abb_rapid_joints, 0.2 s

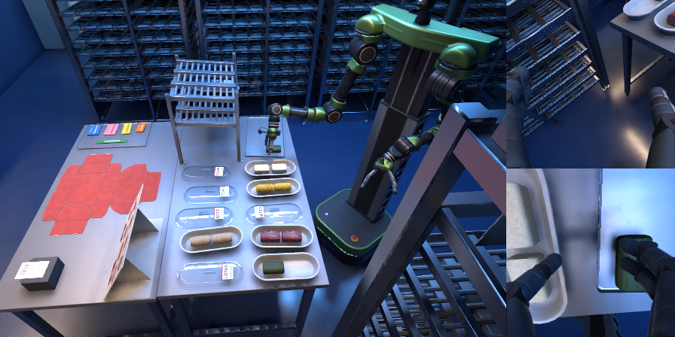R joints 29 9 94 38 -92 96, 526 -397 91, 11 -9 -99, -54 -84 2, 63, tips 0 -41 145, 12 39 147, -12 39 147. L joints -6 -43 141 11 -46 81, 377 247 206, 73 46 -50, 32 -88 -35, 126, tips 0 75 145, 12 -74 147, -12 -74 147. Torso joints 713. Base. Camera 1446 695 1289, -43 -58 -69, -81 59 0
T_ROB_R: MoveAbsJ [28.9,9.3,94.0,38.4,-91.9,95.7], vmax, fine, tool0;
T_ROB_R: g_MoveTo 63.3;
T_ROB_R: Set_thumb [0.0,-41.0,145.4];
T_ROB_R: Set_index [11.5,39.4,146.7];
T_ROB_R: Set_middle [-11.5,39.4,146.9];
T_ROB_L: MoveAbsJ [-6.0,-43.3,140.5,10.7,-45.6,80.9], vmax, fine, tool0;
T_ROB_L: g_MoveTo 126.1;
T_ROB_L: Set_thumb [0.0,75.2,145.4];
T_ROB_L: Set_index [11.5,-74.1,146.5];
T_ROB_L: Set_middle [-11.5,-74.1,146.5];
Set_torso [712.8];
Set_base [0.0,0.0,0.0];

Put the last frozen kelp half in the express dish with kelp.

T_ROB_R: MoveAbsJ [28.6,9.4,94.0,38.2,-91.8,95.9], vmax, fine, tool0;
T_ROB_R: g_MoveTo 63.7;
T_ROB_R: Set_thumb [0.0,-41.2,145.4];
T_ROB_R: Set_index [11.5,39.8,146.8];
T_ROB_R: Set_middle [-11.5,39.7,147.0];
T_ROB_L: MoveAbsJ [-5.1,-43.2,140.4,11.7,-45.9,79.8], vmax, fine, tool0;
Set_base [-24.8,-14.6,-2.7];
